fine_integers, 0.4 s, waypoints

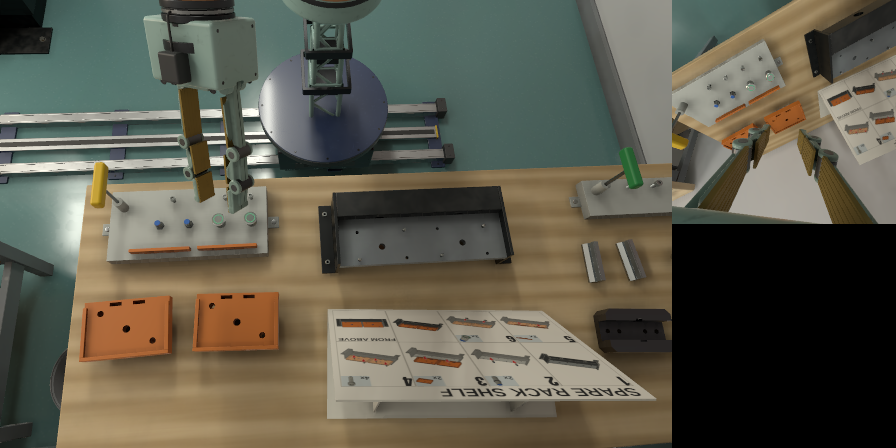R 697 -228 229, 66 -2 -75, 45 81 37, 55. Base. Camera 977 -108 871, -32 8 -94, 7 100 6
69735,-22830,22932,7567,23188,2551,5534,0,0,0

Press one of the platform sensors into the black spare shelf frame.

67158,-32196,12967,2181,22859,557,3039,-4,-7,1
